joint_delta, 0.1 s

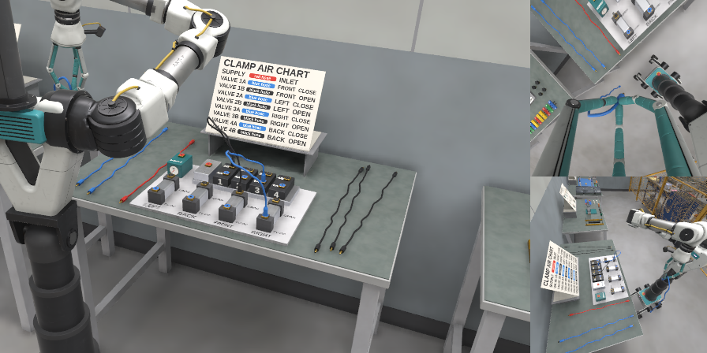R joints 108 19 -70 111 -73 99 88, 326 72 1287, 14 16 -98, -98 -15 -16, 4, tips 0 -10 199, 6 3 198, -7 5 200. Torso joints 452. Base. Camera -934 -678 1803, 86 14 -48, 18 -98 5

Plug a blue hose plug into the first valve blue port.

R462542502553491511385496t500508497i494497498m509493496 B500500500
